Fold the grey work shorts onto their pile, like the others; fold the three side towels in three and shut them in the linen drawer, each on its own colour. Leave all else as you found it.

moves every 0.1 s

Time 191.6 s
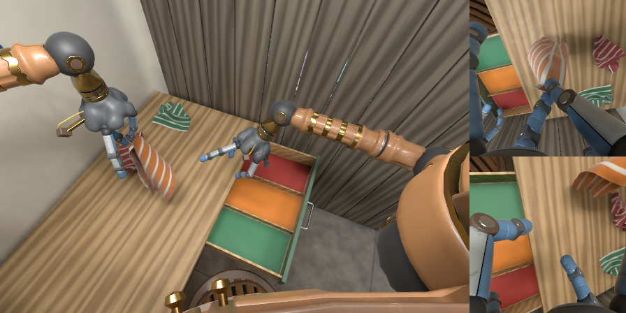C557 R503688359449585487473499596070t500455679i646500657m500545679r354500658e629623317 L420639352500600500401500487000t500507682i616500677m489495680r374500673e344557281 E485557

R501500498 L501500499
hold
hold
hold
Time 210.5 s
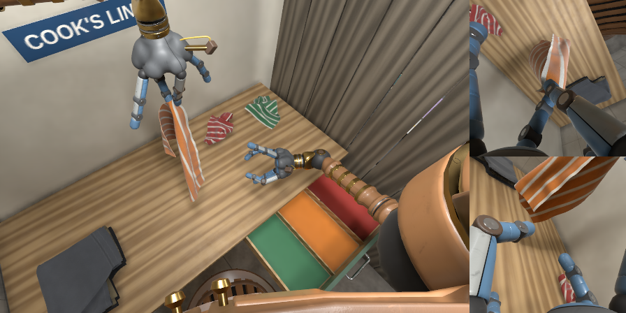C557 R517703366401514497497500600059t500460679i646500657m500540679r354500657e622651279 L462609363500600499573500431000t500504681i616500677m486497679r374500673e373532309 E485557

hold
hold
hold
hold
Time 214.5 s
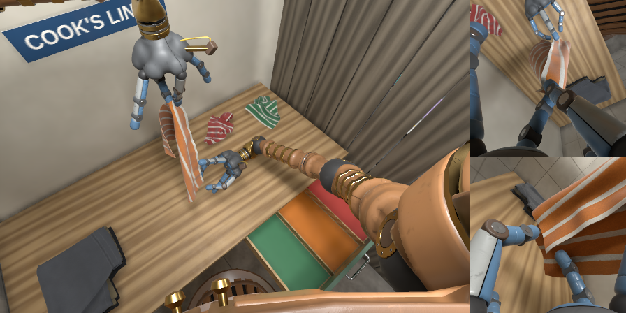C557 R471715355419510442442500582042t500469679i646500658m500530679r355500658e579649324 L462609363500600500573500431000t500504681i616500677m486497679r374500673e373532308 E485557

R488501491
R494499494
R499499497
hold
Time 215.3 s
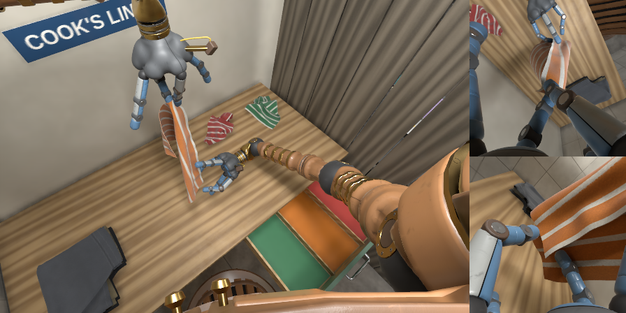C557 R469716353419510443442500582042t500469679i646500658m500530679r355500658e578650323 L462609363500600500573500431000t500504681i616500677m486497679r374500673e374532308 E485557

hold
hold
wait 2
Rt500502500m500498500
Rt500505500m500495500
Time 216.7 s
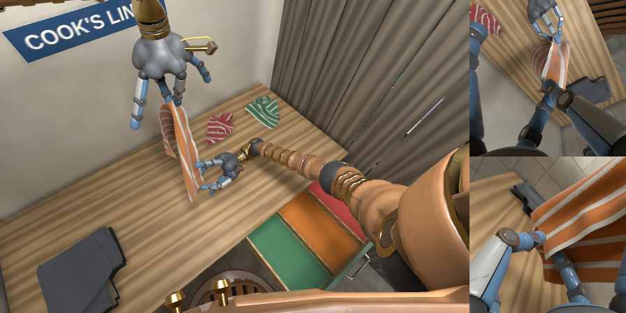C557 R469716353419510443442500582014t500483679i646500658m500517680r355500658e578650323 L462609363500600500573500431000t500504681i616500677m486497679r374500673e374532308 E485557

Rt500505500m500494499
Rt500505500m500493499
Rt500505500m500494500
Rt500505500m500495500
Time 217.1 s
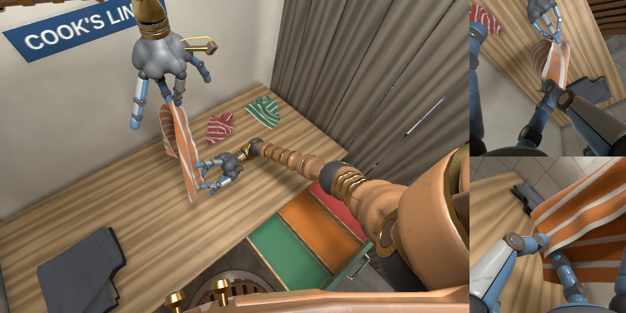C557 R469716353419510443442500582001t500489679i646500658m500510680r355500658e578650323 L462609363500600500573500431000t500504681i616500677m486497679r374500673e374532308 E485557

Rt500506500m500493502
Rt500506499m500492500
Rt500508500
Rt500507498i499500501m500488495r500500501
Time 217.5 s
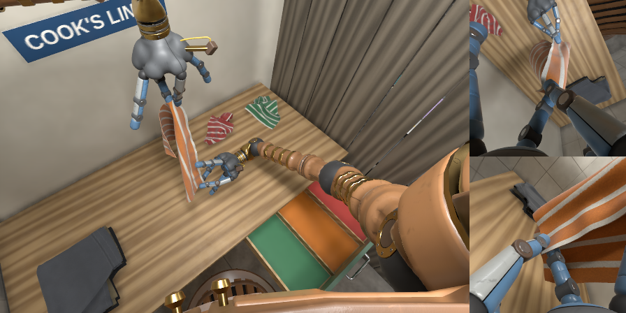C557 R469716353419510443442500582000t500492683i646500658m500508683r354500658e578650323 L462609363500600500573500431000t500504681i616500677m486497679r374500673e374532308 E485557

Rt500510493i496500503m500484492r504500504
Rt500513491i493500506m500479489r508500506
Ri492500506r508500506
Ri492500506r508500506
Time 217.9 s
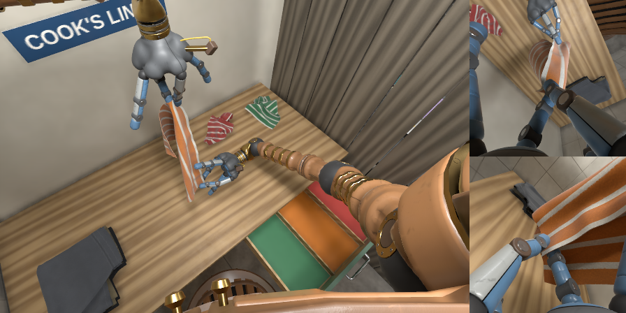C557 R469716353419510443442500582000t500491681i638500664m500507683r362500664e578650323 L462609363500600500573500431000t500504681i616500677m486497679r374500673e374532308 E485557

R501499498i492500506r508500506
Ri492500505r508500505
Ri492500505r508500505
Ri492500505r508500505
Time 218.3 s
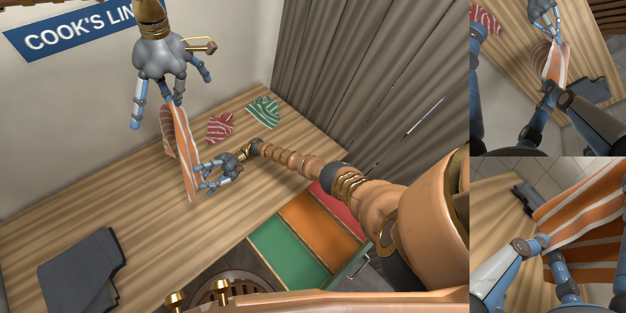C557 R469716353419510443442500582000t500491681i628500671m500507683r372500670e578650323 L462609363500600500573500431000t500504681i616500677m486497679r374500673e374532308 E485557

Ri492500505r508500505
Ri491500505r509500505
Ri494500503r507500504
Ri496500502r505500502
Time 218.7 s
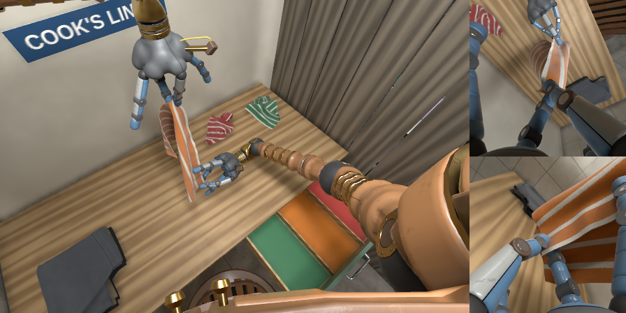C557 R469716353419510443442500582000t500491681i619500676m500507683r382500676e578650323 L462609363500600500573500431000t500504681i616500677m486497679r374500673e374532308 E485557

Ri497500501r503500501
Ri497500501r502500501
R500498500501500498500 L497500498501500500500
R501496504502500497500 L492500496
R502494508504500495500i499500500e506489512 L486500494501500499500
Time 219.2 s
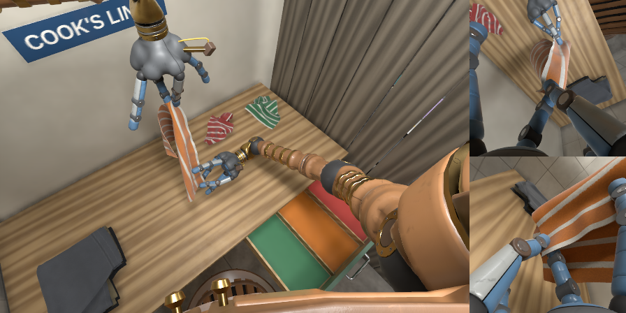C558 R469715354419513443442500582000t500491681i616500677m500507683r384500677e579649323 L461609362500600500573500431000t500504681i616500677m486497679r374500673e372532307 E485557

R502492511506500492500 L479501492502501498500
R502489513507499491500 L476501491502501497500
R502488514506500491500 L475500491502501497500
R502488514506500491500 L475500491502502498500
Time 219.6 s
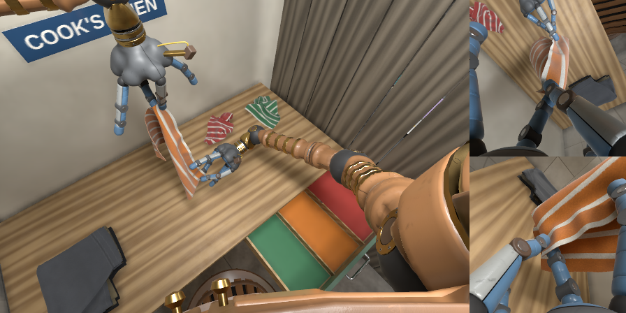C557 R470712361422529444442500582000t500491681i615500677m500507683r384500677e586642329 L451609360504600503572500430000t500504681i616500677m486497679r374500673e362535298 E485557

R504488514507500492500 L477501491502502498500e481505480
R505487515507500492500 L477502491502501498500e481505479
R506487514506500491500 L476503490501501498500e481508479
R506486514506499491500 L476504490501501498500e481510478
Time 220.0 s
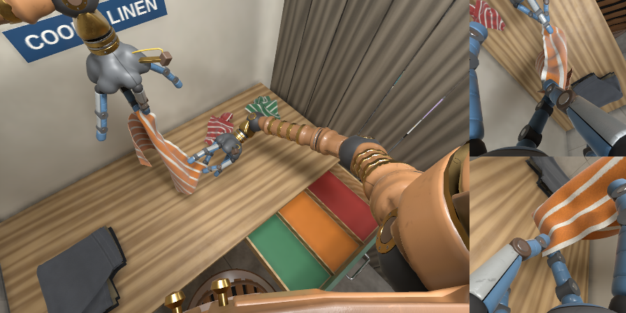C557 R472707368427544448442500581000t500491681i615500677m500507683r384500677e591634336 L440611356507600506570499429000t500504681i616500677m486497679r374500673e352537288 E485557

R505485514506499492500 L475505490502501498500e482510477
R505484514506500493500 L475506489502501499500
R505483515506500493500 L476508488502501499500
R506482515506500492500e501473519 L477510488501501498500
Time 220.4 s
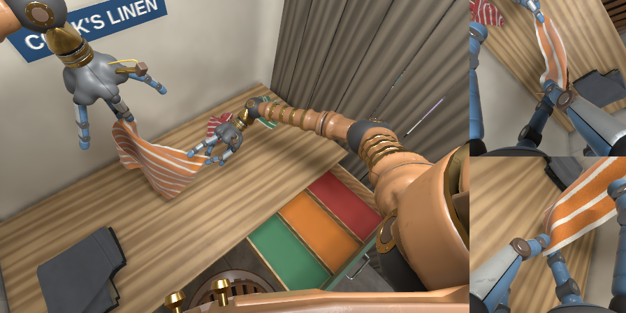C557 R475701375434557452441499581000t500491681i615500677m500507683r384500677e595623342 L429614352510599509569500427000t500504681i616500677m486497679r374500673e344541276 E485557

R504481515506500492500e499471519 L477510488501501498500
R504481515505500492500e496473517 L477510489502501498500
R503481514505500493500e494473516 L478511489502501498500
R502480514506499492500e494472516 L478513489502501499500
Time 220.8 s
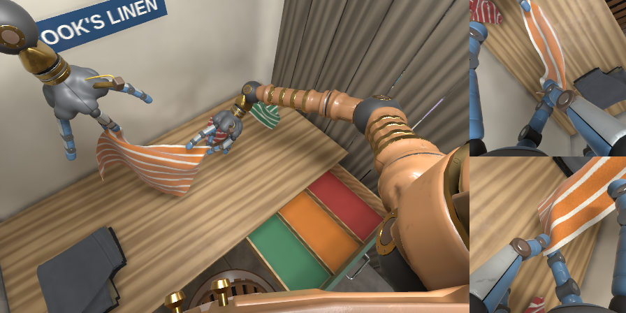C557 R477693382441569457441500581000t500492681i615500677m500507683r384500677e596610350 L419619348514598512567499426000t500504681i616500677m486496679r374500673e337548264 E485557

R502479514507499492500e493472516 L479514490502501499500
R502478512506500492500e493471515 L480515491502501498500
R501478512506500492500e491470514 L481515492502501498500
R500477511506500492500 L482516493502501498500
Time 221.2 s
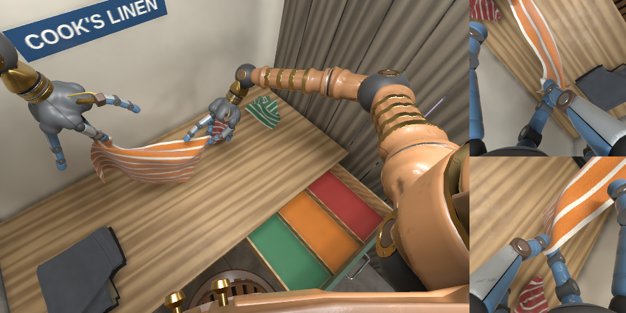C557 R478684389451580464441499580000t500492681i615500677m499507683r384500677e594596356 L410626344517597514566500425000t500504681i616500677m486496679r374500673e333554252 E485557

R500475511506500492500 L483516494502501498500
R499474511506499492500 L484516494502501499500
R498474511506499492500e483468512 L484516495502501499500e497513485
R497474510506500492500e482467511 L485516495502501498500e496514485
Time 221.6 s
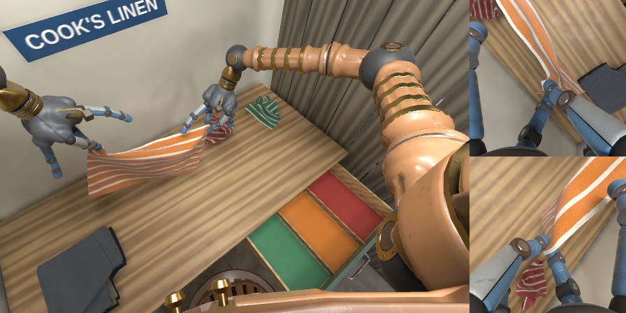C557 R477673395462588472440499580000t500492681i615500677m499507683r384500677e590582361 L402634343520596517565500424000t500504681i616500677m486496679r374500673e331562243 E485557

R495475509506500491500 L486515495502501498500e498516486
R494476507506500491500 L487515496502501498500e499517488
R494476506506500491500 L486515497502502498500e499516488
R494477506506499492500 L487516498502502498500e500515491
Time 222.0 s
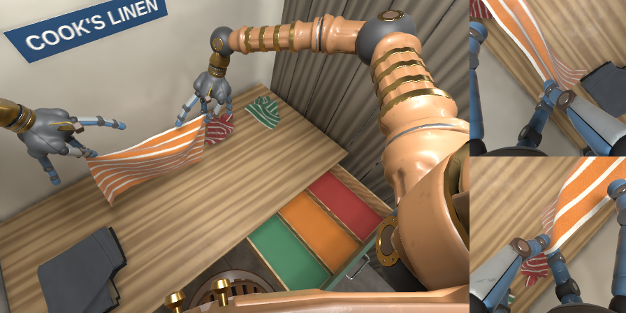C557 R475663399475595481440500580000t500492681i615500677m499507683r384500677e582568365 L395642341524595519563500422000t500504681i616500677m486496679r374500673e330569235 E485557

R493479505507499492500 L489515498502501498500
R492478506507500491500 L490513499502501499500
R491478505506500491500 L490513499502501499500
R492481505506500492500 L491510499502501498500
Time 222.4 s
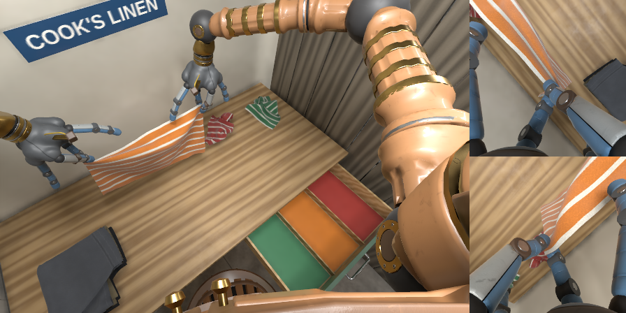C557 R471654402488599490440500580000t500492681i615500677m499507683r384500677e572556366 L390648341527594521561500421000t500504681i616500677m486496679r374500673e330575230 E485557

R494485504505500494500 L494506499
R497491501 L498503499501500500500
R500496500501500499500e491497500
Re493499500
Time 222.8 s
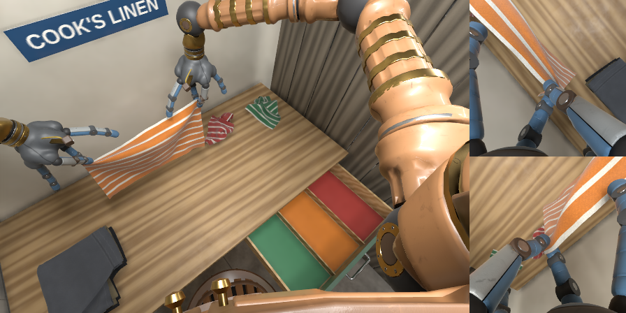C557 R469649404493600495440500580000t500492681i615500677m499507683r384500677e567551367 L388650342529593523561500420000t500504681i616500677m486496679r374500673e331578228 E485557

hold
hold
L500499499
hold
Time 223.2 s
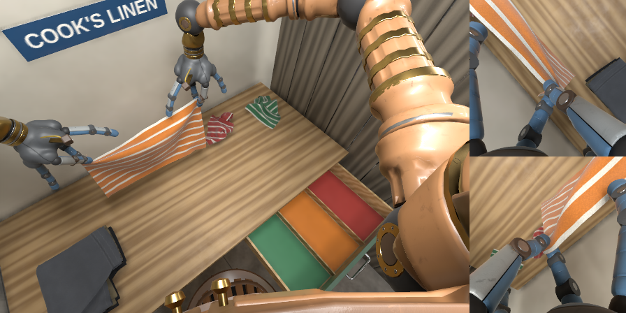C557 R469649404494600495440500580000t500492681i615500677m499507683r384500677e566550366 L388650341529593523561501420000t500504681i616500677m486496679r374500673e330577228 E485557

hold
hold
R502502499 L502502499
R502508499e496512501 L502508499e500508504
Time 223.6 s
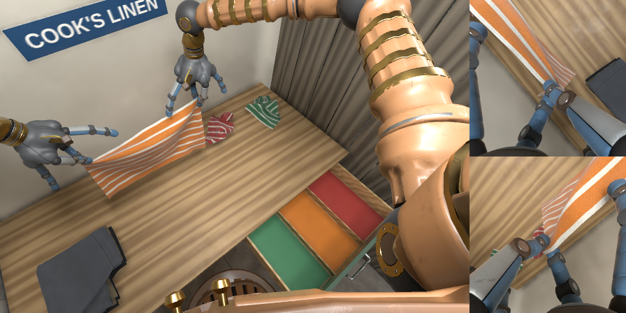C557 R469649404494600495440500580000t500492681i615500677m499507683r384500677e567551367 L388650342529593523561501420000t500504681i616500677m486496679r374500673e330578228 E485557

R502515499e496519501 L502515499e500515504
R502520499e496524501 L502520499e500521503
R501524499e496527501 L501524500e501525503
R501521499e496524501 L501521499e501522503
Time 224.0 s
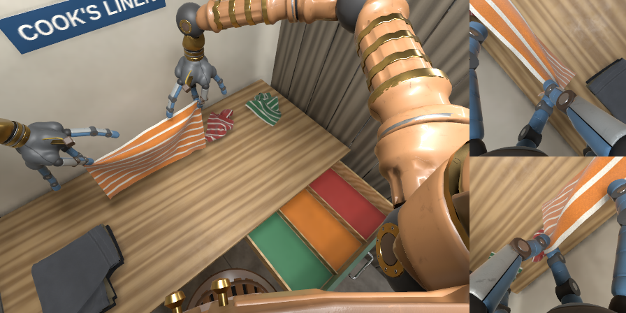C557 R469651404494600495440500580000t500492681i615500677m499507683r384500677e566552367 L388652342529593523561500421000t500504681i616500677m486496679r374500673e331579228 E485557

R502514499e496518500 L502514499e500516503
R502516498e496520500 L502515499e500517504
R502518498e496522500 L502517499e500519504
R502519499e496523501 L502519499e500521503
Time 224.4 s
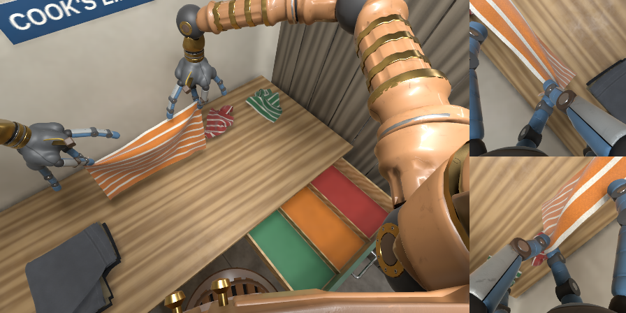C557 R469651404494600495440500580000t500492681i615500677m499507683r384500677e566552367 L388652342529593523561501420000t500504681i616500677m486496679r374500673e330578228 E485557

R502516500e496521501 L501516499e500519503
R501516499e496520500 L501515499e500518503
R501519499e496523500 L501519499e500521503
R502521499e496525501 L502521499e500523503
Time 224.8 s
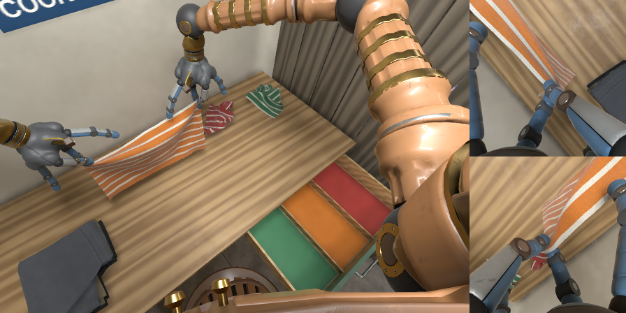C557 R469651404494600495440500580000t500492681i615500677m499507683r384500677e566552367 L388652342529593523561501420000t500504681i616500677m486496679r374500673e330578228 E485557

R502518499e497522501 L502517499e500520503
R502515499e496519500 L502515499e500517503
R502513499e496519500 L501513499e500517503
R501509499e497515500 L501509499e500514503
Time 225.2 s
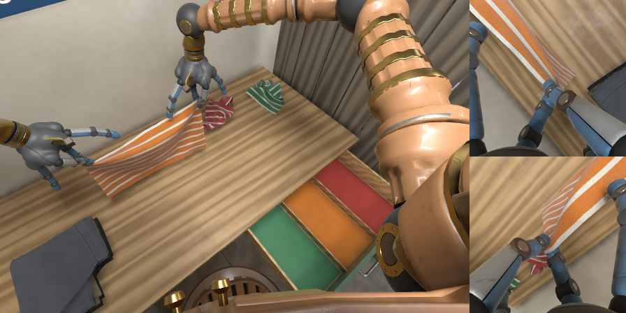C557 R469650404494600495440500580000t500492681i615500677m499507683r384500677e566552367 L388651342529593523561501420000t500504681i616500677m486496679r374500673e330578228 E485557

R501502499 Le500506504
hold
L502499499
hold
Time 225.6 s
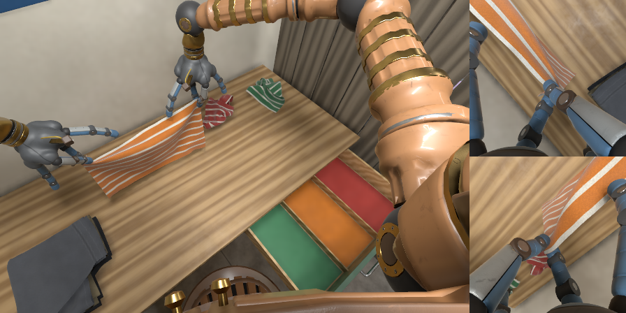C557 R469649404494600495440500580000t500492681i615500677m499507683r384500677e567551367 L388650342529593523561501420000t500504681i616500677m486496679r374500673e330578228 E485557

hold
hold
hold
R507498496 L506498496499500500500
R513496492499500499500 L511496491497501500500
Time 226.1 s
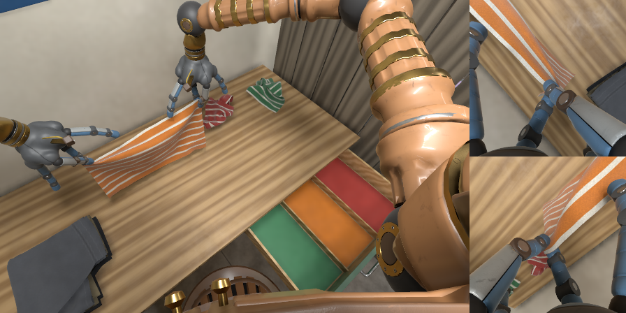C557 R471649403494600495440501580000t500492681i615500677m499507683r384500677e568551366 L389650341529593521561499420000t500504681i616500677m486496679r374500673e331577228 E485557

R518494489 L517494487496501500500
R521494486499499499500 L521494485495501500500
R524495485499499498500e514492497 L521495484494501500500e500490513
R523497484499500498500e513491497 L521496484493501500500
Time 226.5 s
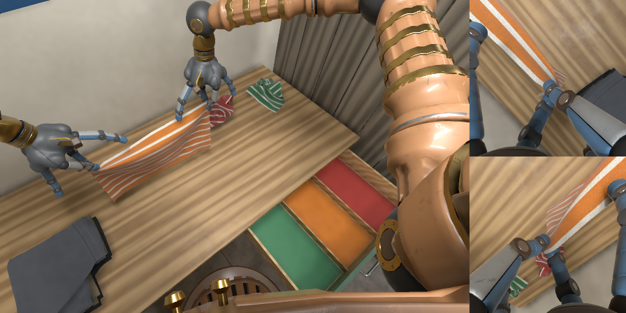C557 R480647397496600494439503579000t500492681i615500677m500507683r384500677e575547365 L397648334529595513559493420000t500504681i616500677m486496679r374500673e330574231 E485557

R522497483499500498500 L521496484493501500500
R522496483499500498500 L520496484494502501500
R522496483499500498500 L521496483493502501500
R523496482499500498500 L521495482493501500500
